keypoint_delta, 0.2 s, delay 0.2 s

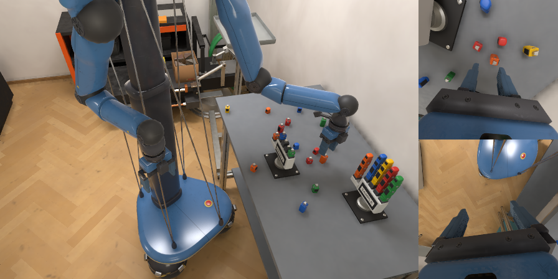R -163 818 604, 0 100 0, 73 0 68, 94. L 477 876 799, -1 100 0, 86 1 50, 42. Base. Camera 1770, 1 72 70, 100 -1 0

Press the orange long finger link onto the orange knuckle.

R500500500 L511508514500500500501500499 B500500500
